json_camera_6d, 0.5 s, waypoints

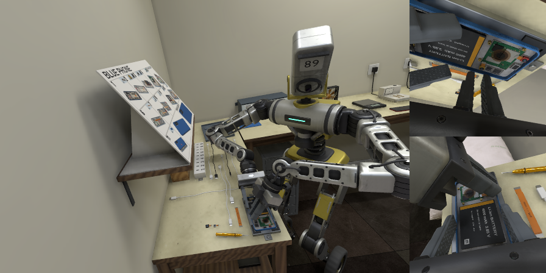R 203 260 764, 12 84 -52, -99 16 4, 68. L 176 280 715, -40 87 30, 16 39 -91, 12. Base. Camera 612, -17 -90 -41
{"right": {"position": [0.203, 0.260, 0.764], "rotation": [-0.122, -0.512, -0.850, -0.986, 0.164, 0.043], "gripper": 0.068}, "left": {"position": [0.176, 0.280, 0.715], "rotation": [0.904, 0.313, 0.292, 0.159, 0.387, -0.908], "gripper": 0.012}, "base": [0.000, 0.000, 0.000]}

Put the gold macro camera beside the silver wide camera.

{"right": {"position": [0.203, 0.264, 0.766], "rotation": [-0.123, -0.501, -0.857, -0.985, 0.164, 0.046], "gripper": 0.068}, "left": {"position": [0.179, 0.284, 0.715], "rotation": [0.905, 0.310, 0.291, 0.160, 0.387, -0.908], "gripper": 0.013}, "base": [0.000, 0.000, 0.000]}
